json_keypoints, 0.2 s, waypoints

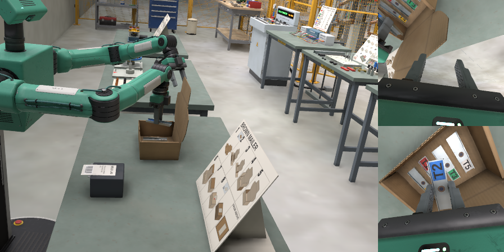R 631 65 130, 0 0 -100, 25 97 0, 29. L 706 253 249, 38 -46 -80, 69 72 -8, 56. Base. Camera 781 -1588 760, -1 93 -36, 100 4 8
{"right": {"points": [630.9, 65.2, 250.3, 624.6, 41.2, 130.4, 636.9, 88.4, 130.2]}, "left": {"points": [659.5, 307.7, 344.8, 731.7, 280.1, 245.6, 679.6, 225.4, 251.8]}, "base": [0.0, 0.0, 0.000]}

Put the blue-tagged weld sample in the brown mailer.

{"right": {"points": [631.3, 64.6, 214.2, 626.3, 46.0, 94.3, 635.8, 82.6, 94.2]}, "left": {"points": [659.6, 307.4, 345.0, 731.7, 279.8, 245.6, 679.6, 225.1, 251.9]}}
